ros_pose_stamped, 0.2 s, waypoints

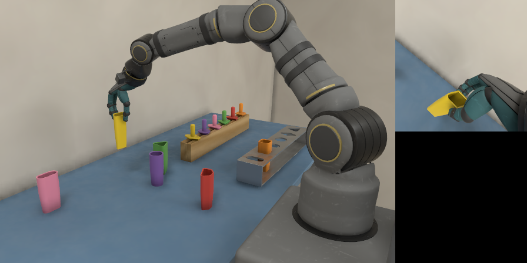R 650 -57 198, 1 0 -100, 99 -17 1, 28, tips 12 18 104, 20 59 106, 6 59 105. Base. Camera -25 620 452, 50 -81 -30, -85 -53 1
pose: {position: {x: 0.6503, y: -0.0569, z: 0.1981}, orientation: {x: 0.764, y: 0.645, z: 0.004, w: 0.003}}
gripper: {position: 0.0285}
thumb: {thumb_x: 0.0124, thumb_y: 0.0180, thumb_z: 0.1045}
index: {index_x: 0.0202, index_y: 0.0590, index_z: 0.1056}
middle: {middle_x: 0.0059, middle_y: 0.0593, middle_z: 0.1054}
base: {forward: 0.0000, left: 0.0000, turn_left: 0.000}

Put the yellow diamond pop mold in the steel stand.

pose: {position: {x: 0.5913, y: -0.1502, z: 0.2076}, orientation: {x: 0.870, y: 0.493, z: 0.000, w: 0.004}}
gripper: {position: 0.0132}
thumb: {thumb_x: 0.0134, thumb_y: 0.0268, thumb_z: 0.1025}
index: {index_x: 0.0192, index_y: 0.0538, index_z: 0.1046}
middle: {middle_x: 0.0053, middle_y: 0.0551, middle_z: 0.1043}
base: {forward: 0.0006, left: 0.0001, turn_left: 0.000}
